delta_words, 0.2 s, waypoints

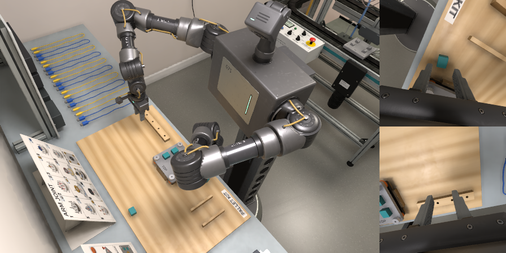R -163 1104 922, 0 100 0, -60 0 80, 38. L 155 1167 664, 0 100 0, -60 0 -80, 42. Base. Camera 1250, 5 79 62, 100 -7 0

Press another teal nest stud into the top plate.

R left 30 up 8 away 22 tipaway 0 L right 1 down 15 away 1 tipaway 0 B500500500
